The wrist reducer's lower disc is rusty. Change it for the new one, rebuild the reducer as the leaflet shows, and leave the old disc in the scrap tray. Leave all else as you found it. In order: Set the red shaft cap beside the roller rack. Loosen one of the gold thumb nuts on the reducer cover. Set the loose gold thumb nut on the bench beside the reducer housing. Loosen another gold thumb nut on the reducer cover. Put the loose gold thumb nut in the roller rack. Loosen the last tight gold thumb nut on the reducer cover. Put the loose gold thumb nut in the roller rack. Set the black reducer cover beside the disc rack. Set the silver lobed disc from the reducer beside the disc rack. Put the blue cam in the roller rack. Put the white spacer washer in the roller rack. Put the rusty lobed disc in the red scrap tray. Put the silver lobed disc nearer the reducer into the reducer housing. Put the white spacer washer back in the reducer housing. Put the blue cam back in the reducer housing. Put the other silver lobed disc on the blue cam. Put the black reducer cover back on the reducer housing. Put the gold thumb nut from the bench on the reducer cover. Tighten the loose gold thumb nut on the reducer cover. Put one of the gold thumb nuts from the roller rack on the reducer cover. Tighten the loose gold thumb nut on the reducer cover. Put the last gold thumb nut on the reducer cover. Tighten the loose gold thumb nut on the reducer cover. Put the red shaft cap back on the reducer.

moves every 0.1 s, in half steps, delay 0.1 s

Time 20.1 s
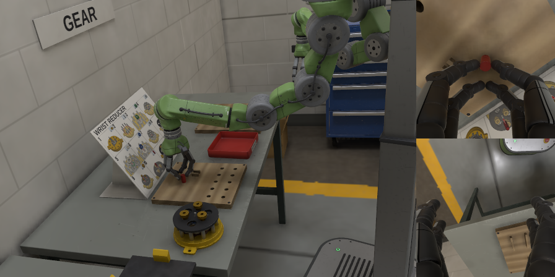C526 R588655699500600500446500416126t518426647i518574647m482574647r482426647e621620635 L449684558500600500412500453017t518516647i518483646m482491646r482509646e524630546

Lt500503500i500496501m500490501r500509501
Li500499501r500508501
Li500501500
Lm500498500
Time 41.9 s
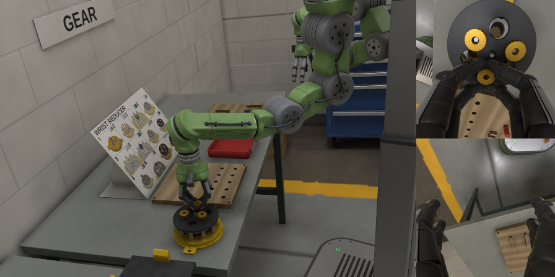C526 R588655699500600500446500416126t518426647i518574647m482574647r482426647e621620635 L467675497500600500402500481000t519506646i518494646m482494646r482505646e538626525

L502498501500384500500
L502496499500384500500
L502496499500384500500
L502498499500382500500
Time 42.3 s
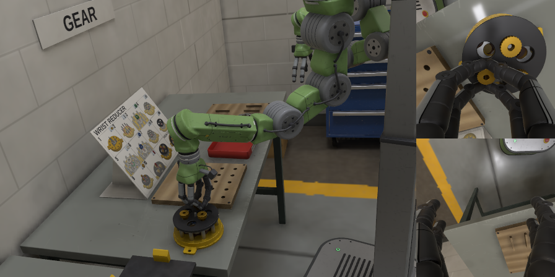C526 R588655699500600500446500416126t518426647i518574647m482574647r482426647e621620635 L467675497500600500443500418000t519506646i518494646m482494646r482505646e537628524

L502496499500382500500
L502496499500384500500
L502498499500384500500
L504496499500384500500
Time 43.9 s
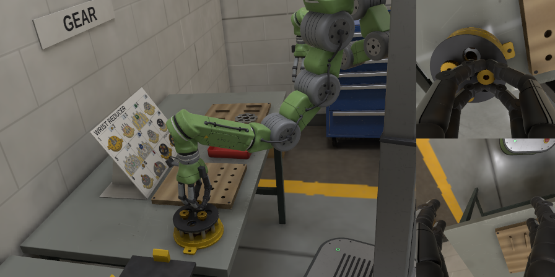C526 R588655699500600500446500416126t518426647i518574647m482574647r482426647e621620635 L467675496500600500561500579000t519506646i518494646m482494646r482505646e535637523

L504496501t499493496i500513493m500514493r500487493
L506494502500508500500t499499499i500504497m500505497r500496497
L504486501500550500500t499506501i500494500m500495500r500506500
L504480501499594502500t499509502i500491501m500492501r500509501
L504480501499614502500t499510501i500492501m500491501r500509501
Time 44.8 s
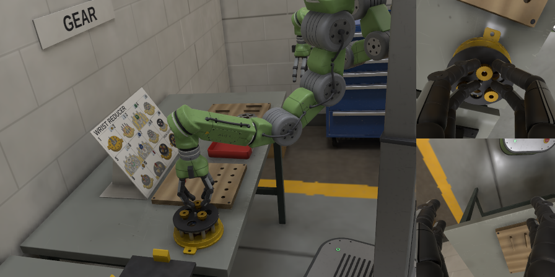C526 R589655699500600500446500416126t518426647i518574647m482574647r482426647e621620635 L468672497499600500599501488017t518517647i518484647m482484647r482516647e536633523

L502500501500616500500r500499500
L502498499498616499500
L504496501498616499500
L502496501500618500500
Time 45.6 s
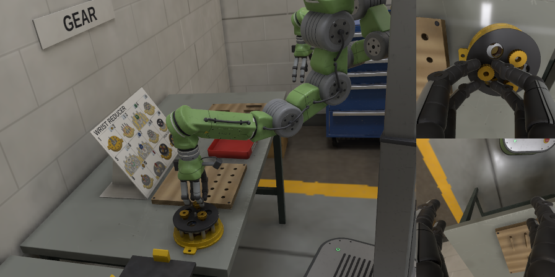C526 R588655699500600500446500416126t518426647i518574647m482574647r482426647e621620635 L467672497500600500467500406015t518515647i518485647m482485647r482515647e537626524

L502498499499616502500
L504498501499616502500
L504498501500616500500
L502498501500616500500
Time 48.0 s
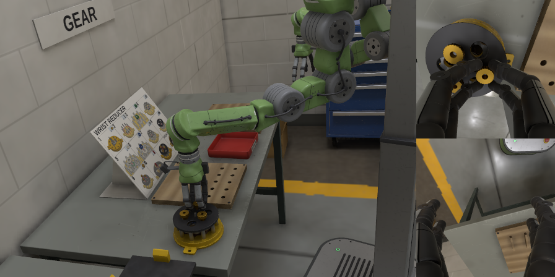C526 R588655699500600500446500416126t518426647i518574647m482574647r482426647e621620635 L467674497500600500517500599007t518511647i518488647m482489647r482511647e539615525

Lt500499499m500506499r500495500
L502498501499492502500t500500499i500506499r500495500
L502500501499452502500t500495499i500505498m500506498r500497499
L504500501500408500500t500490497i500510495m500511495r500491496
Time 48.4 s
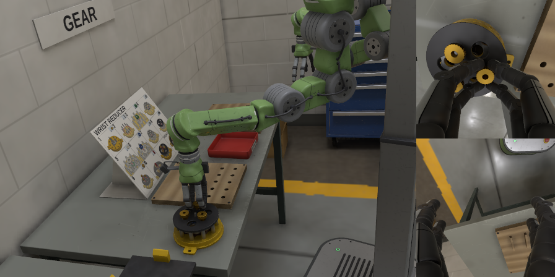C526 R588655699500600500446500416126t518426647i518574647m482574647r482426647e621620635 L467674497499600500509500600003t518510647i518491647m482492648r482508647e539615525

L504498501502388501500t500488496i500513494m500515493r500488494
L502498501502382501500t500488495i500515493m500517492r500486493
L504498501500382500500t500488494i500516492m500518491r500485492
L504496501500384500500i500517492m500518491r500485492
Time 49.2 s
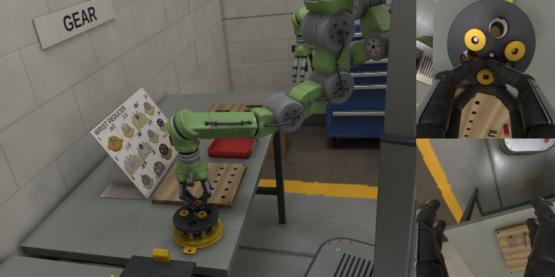C526 R588655699500600500446500416126t518426647i518574647m482574647r482426647e621620635 L467674497500600500400500492000t520505646i518493646m482494647r482506646e538623525

L502496501500382500500
L502496501500384500500
L502496501500384500500
L502496501500384500500
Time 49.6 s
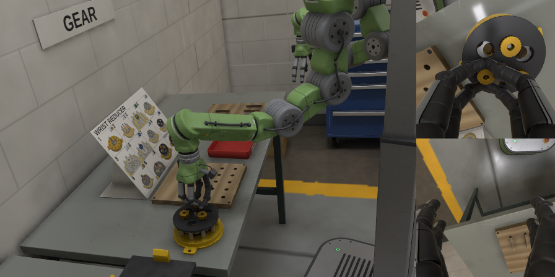C526 R588655699500600500446500416126t518426647i518574647m482574647r482426647e621620635 L467674497500600500453500412000t520505646i518494646m482494647r482506646e537628524

L504496501502384501500
L504496499502384501500
L504496499500382500500
L504496501500384500500
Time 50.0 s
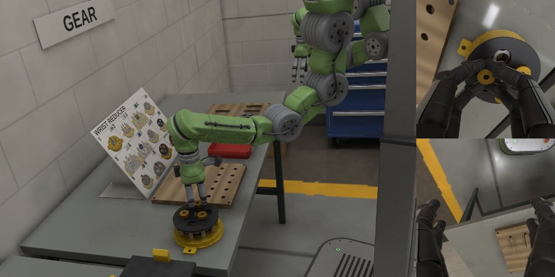C526 R588655699500600500446500416126t518426647i518574647m482574647r482426647e621620635 L467674497500600500539500408000t520505646i518494646m482494647r482506646e537631524

L504496501500384500500
L504496501500384500500
L504496501500384500500
L504496501500382500500
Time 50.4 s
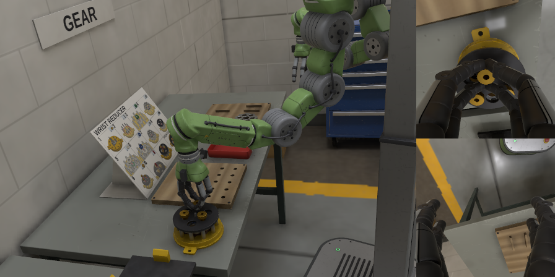C526 R588655698500600500446500416126t518426647i518574647m482574647r482426647e621620635 L467674497500600500596500472000t520505646i518494646m482494647r482506646e536635524

L506496502500382500500
L506496502502384501500
L504496501502384501500t499489495
L504496501500392500500
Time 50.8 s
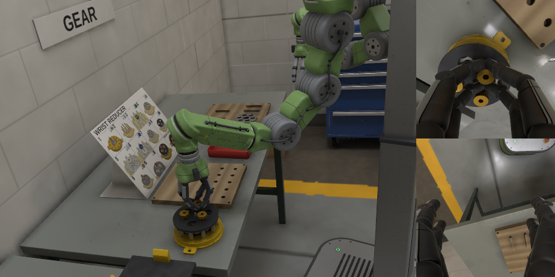C526 R588655698500600500446500416126t518426647i518574647m482574647r482426647e621620635 L467674496500600500581500558000t520505646i518494646m482494647r482506646e535637523

L505496504500434500500
L503496503500478500500
hold
hold
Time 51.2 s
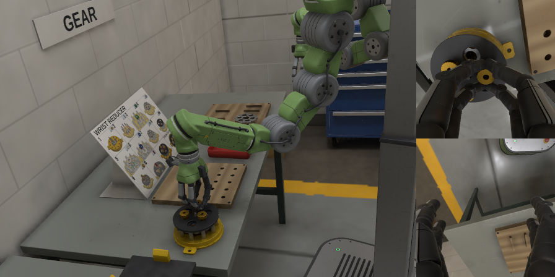C526 R588655698500600500446500416126t518426647i518574647m482574647r482426647e621620635 L467674496500600500561500579000t520504646i518493646m482494647r482506646e534638523

hold
L503494503500508500500t499494496i500511494m500511494r500491495
L503486503500548500500t499504499i500500498m500500498r500501499
L503480503500592500500t499510501i500493500m500492500r500508501
L503480503499612502500t499510501i500492500m500491500r500509501
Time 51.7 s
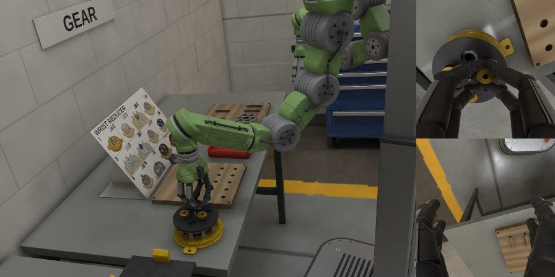C526 R588655698500600500446500416126t518426647i518574647m482574647r482426647e621620635 L467673496500600500584500554001t519508646i518491646m482492646r482509646e535637523

L506488502499616502500t499509501i500492501m500490501r500508501
L504498501500614500500t500503500i500496500m500495500r500504500
L501500498500612500500i500499500m500499500r500501500
L501500498498612499500t500499500
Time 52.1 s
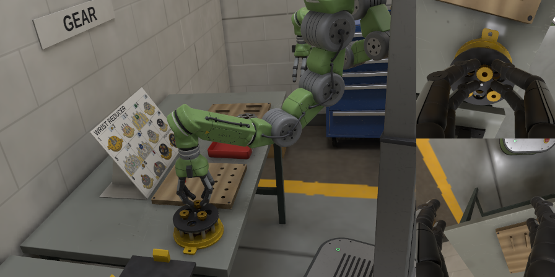C526 R589655699500600500446500416126t518426647i518574647m482574647r482426647e621620635 L467671497499600500595501469016t519516647i518484646m482484647r482516647e535633523

L502500499498612499500r500499500
L502498501500612500500
L504498501500614500500
L504498501500614500500
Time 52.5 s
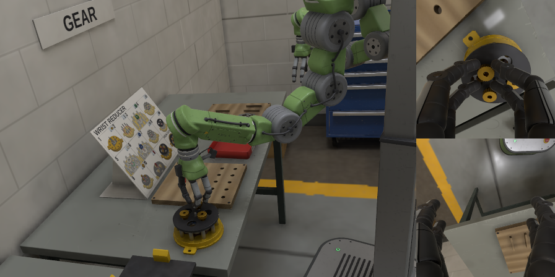C526 R588655699500600500446500416126t518426647i518574647m482574647r482426647e621620635 L467671497500600500538500408015t518515647i518485646m482485647r482515647e536630524

L504498501500612500500
L502498501500612500500
L502500501498614499500
L502498501499614502500
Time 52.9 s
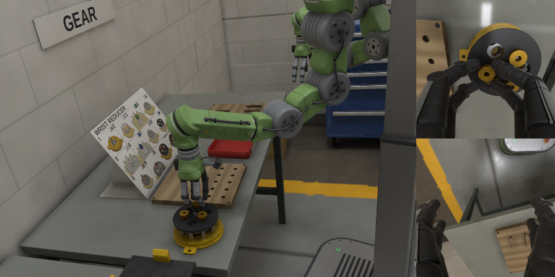C526 R588655699500600500446500416126t518426647i518574647m482574647r482426647e621620635 L467672497500600500465500407015t518515647i518485646m482485647r482515647e537628524

L502498499499612502500
L502496499499612502500
L502498501500612500500
L502498501498612499500
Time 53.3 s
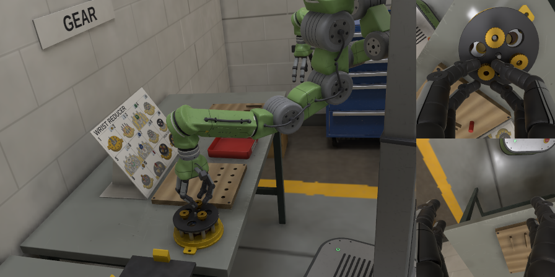C526 R588655699500600500446500416126t518426647i518574647m482574647r482426647e621620635 L467672497500600500403500476015t518515647i518485646m482485647r482515647e538623524

L502498501499614502500
L502498501500612500500
L504500499500612500500
L502506499499612502500
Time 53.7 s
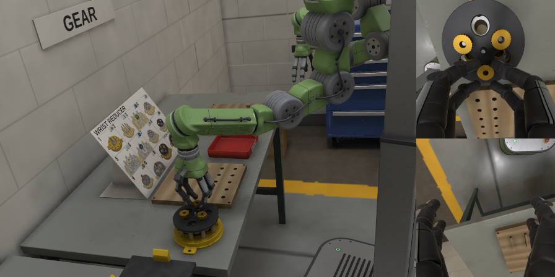C526 R588655699500600500446500416126t518426647i518574647m482574647r482426647e621620635 L467672497500600500419500559015t518515647i518485646m482485647r482515647e538619525

L502514501499606502500
L502512501500566500500
Le503466503
hold
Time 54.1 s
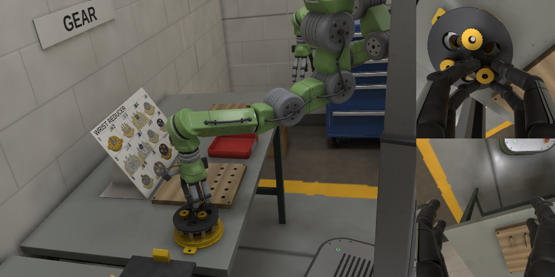C526 R588655699500600500446500416126t518426647i518574647m482574647r482426647e621620635 L467674497500600500458500591015t518515647i518485646m482485647r482515647e539617525

hold
hold
Lt500497500i500502500m500503500r500497500e503484503
Lt500495500i500504500m500505500r500495500e502486501
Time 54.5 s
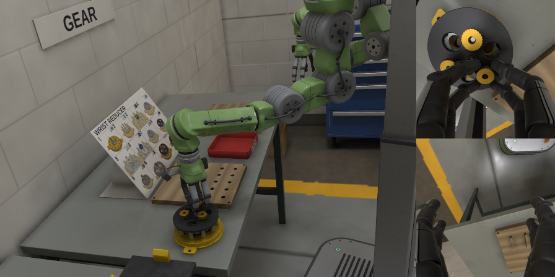C526 R588655699500600500446500416126t518426647i518574647m482574647r482426647e621620635 L467674497500600500458500591014t518514647i518485646m482485647r482515647e539616525

Lt500495500i500504500m500505500r500495500
Lt500495500i500504500m500505500r500495500
Lt500495500i500505500m500505500r500495500
L502498499498492499500t500500499i500499500m500505500r500495500
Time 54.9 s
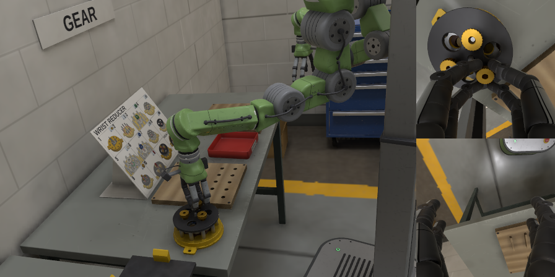C526 R588655699500600500446500416126t518426647i518574647m482574647r482426647e621620635 L467674497500600500458500591005t519509647i518488647m482490647r482509647e539615525

L504498499500452500500t500497499i500503499m500503499r500497499
L504498501499410502500t500493497i500508497m500508496r500492496
L502498499500390500500t500489496i500513495m500512494r500488494
L502498499500388500500t500488495i500514494m500513493r500487493
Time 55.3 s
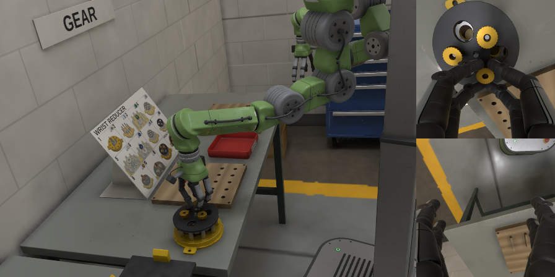C526 R588655699500600500446500416126t518426647i518574647m482574647r482426647e621620635 L467674497500600500415500553000t519507646i518492646m482493646r482506646e539617525

L502496501500388500500t499489495i500514494m500515493r500486493
L504496501500386500500i500514493m500515492r500485492
L504496501499386502500t499489495
L502496501499386502500m500515493
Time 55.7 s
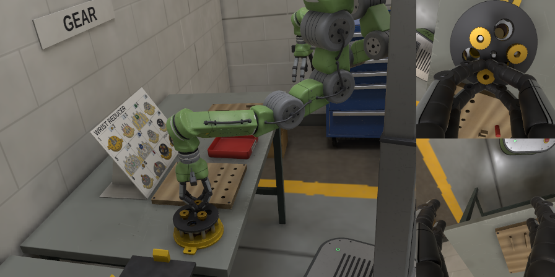C526 R588655699500600500446500416126t518426647i518574647m482574647r482426647e621620635 L467674497500600500402500480000t519506646i518493645m482494646r482506646e539621525

L502496501502386501500
L504496499502388501500e496510499
L504496499500388500500
L504496501500386500500
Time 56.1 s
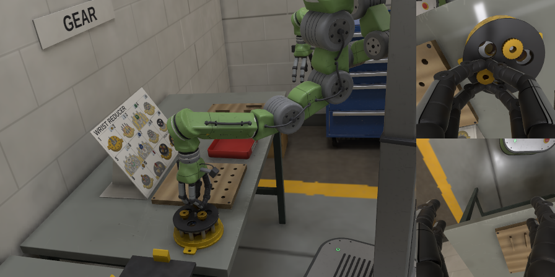C526 R588655699500600500446500416126t518426647i518574647m482574647r482426647e621620635 L467674497499600500461500408000t519505646i518493645m482494646r482506646e538625525

L504496501500386500500
L504496501502388501500
L504496501502388501500
L504496501500388500500
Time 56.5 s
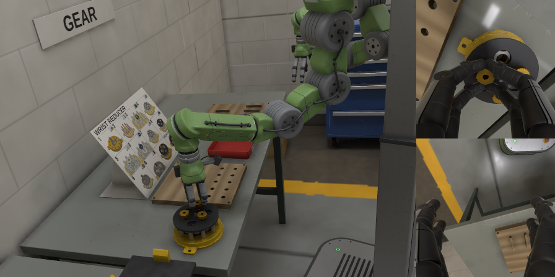C526 R588655698500600500446500416126t518426647i518574647m482574647r482426647e621620635 L467674496499600500545500411000t519505646i518493645m482494646r482506646e537629524

L504496501500386500500
L504496501500386500500r500485493
L504494501500386500500
L504492501500388500500
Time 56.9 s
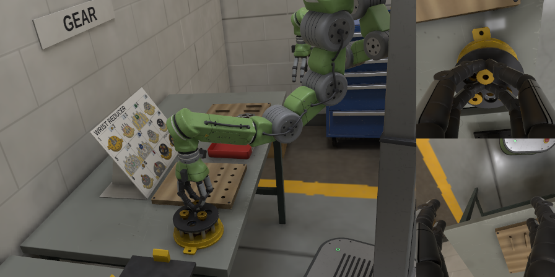C526 R588655699500600500446500416126t518426647i518574647m482574647r482426647e621620635 L467674496500600500594500466000t519505646i518493645m482494646r482505646e537631524

L504492501501388502500
L504494501501388502500
L502494501500386500500
L502494501500394500500
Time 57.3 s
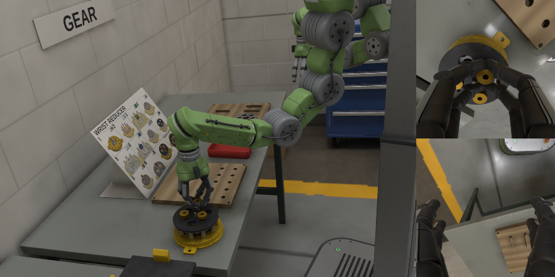C526 R588655699500600500446500416126t518426647i518574647m482574647r482426647e621620635 L467673497500600500581500559000t519505646i518493645m482494646r482506646e535635523

L502494501500436500500
L502496501500478500500
Lt499492496i500511495m500513494r500487494
Lt499493497i500509496m500511495r500489495
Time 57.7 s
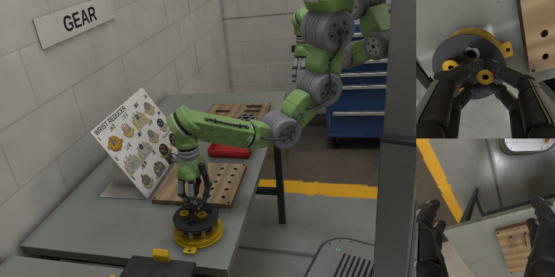C526 R588655699500600500446500416126t518426647i518574647m482574647r482426647e621620635 L467672497500600499560501580000t519505646i518493645m482494646r482506646e535636523

hold
L504494499502502501500
L502488501502506501500
L493478504500530500500
L482470511500560500500
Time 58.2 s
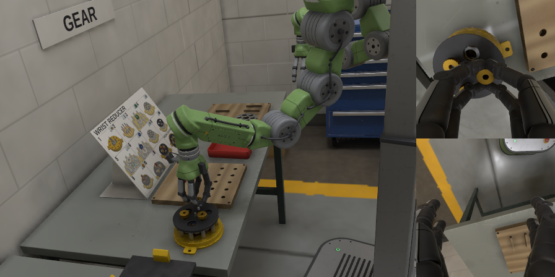C526 R588655699500600500446500416126t518426647i518574647m482574647r482426647e621620635 L467671497500600500562500578000t519505646i518493645m482494646r482506646e535635523

L475474516500586500500
L468482518500600500500t499491496i500512495m500513494r500487494
L465490519499606502500t499490495i500514494m500515493r500485493
L467494520499608502500i500514493m500516492r500484492
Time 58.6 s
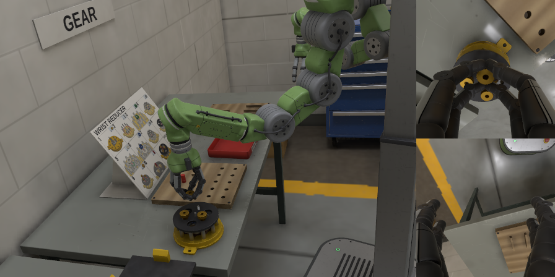C526 R588655699500600500446500416126t518426647i518574647m482574647r482426647e621620635 L460666500500600500598500520000t519505646i518493646m482494646r482506646e529628524

L467494520499608502500t499490495
L467494520499608502500
L468496518499608502500i500514493
L467500520500608500500
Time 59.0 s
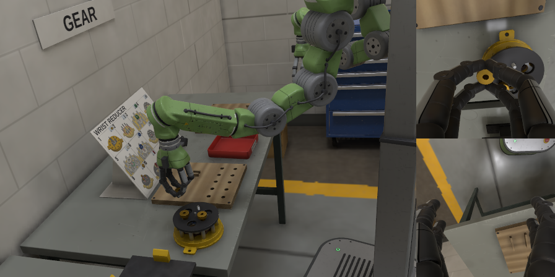C526 R588655699500600500446500416126t518426647i518574647m482574647r482426647e621620635 L452666505500600500580500440000t519505646i518493645m482494646r482506646e523623525

L467500520500608500500
L467502520499608502500
L468506518499608502500
L470514518499604502500
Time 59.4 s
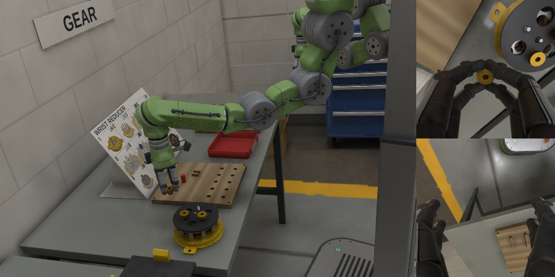C526 R588655699500600500446500416126t518426647i518574647m482574647r482426647e621620635 L444667509500600500510500401000t519505646i518493645m482494646r482506646e517617526

L479544515501576502500
L490576507499546502500
L497592503499520502500
L501592502
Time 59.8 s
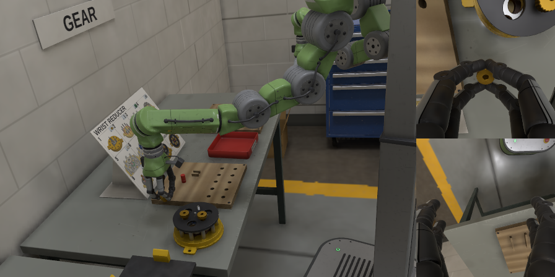C526 R588655699500600500446500416126t518426647i518574647m482574647r482426647e621620635 L440679511501600500460501408000t519505646i518493645m482494646r482506646e515619527

L504568501
L504538499
L502514499
L506506500499500502500
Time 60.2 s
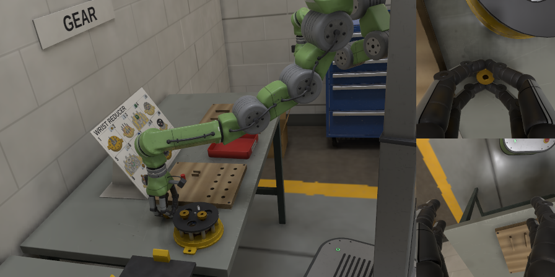C526 R588655699500600500446500416126t518426647i518574647m482574647r482426647e621620635 L439691512500600501460501408000t519505646i518493645m482494646r482505646e515622527

hold
L504506499
L500500500500500500500
hold
